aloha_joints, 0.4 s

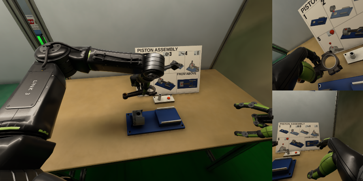R joints -10 55 23 132 75 -46 35, 429 -253 166, 35 66 -66, 91 -6 41, 86, tips 15 -4 125, 24 97 126, 6 97 126, -10 40 66, -21 39 59. L joints 104 28 -97 106 68 -102 114, 500 127 138, 1 1 -100, -77 -64 -1, 19, tips 15 -29 124, 24 -63 125, 6 -63 125, -10 -42 56, -22 -42 51. Torso joints 382. Base. Head 18 41. Camera 102 26 498, 71 24 -66, 32 -95 0
[1.822, 0.492, -1.699, 1.853, 1.187, -1.788, 1.988, 0.20, 0.015, -0.029, 0.124, 0.024, -0.063, 0.125, 0.006, -0.063, 0.125, -0.010, -0.042, 0.056, -0.022, -0.042, 0.051, -0.167, 0.963, 0.399, 2.307, 1.305, -0.807, 0.617, 0.89, 0.015, -0.004, 0.125, 0.024, 0.097, 0.126, 0.006, 0.097, 0.126, -0.010, 0.040, 0.066, -0.021, 0.039, 0.059, 0.382, 0.000, 0.000, 0.000, 0.322, 0.719]

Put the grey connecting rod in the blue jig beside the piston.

[1.835, 0.249, -1.700, 1.841, 1.228, -1.758, 2.049, 0.04, 0.017, -0.050, 0.117, 0.022, -0.051, 0.122, 0.006, -0.054, 0.121, -0.011, -0.042, 0.056, -0.022, -0.042, 0.051, -0.166, 0.961, 0.396, 2.307, 1.302, -0.805, 0.618, 0.89, 0.015, -0.003, 0.125, 0.024, 0.098, 0.125, 0.006, 0.097, 0.126, -0.010, 0.040, 0.066, -0.021, 0.039, 0.059, 0.382, 0.000, 0.000, 0.000, 0.320, 0.718]
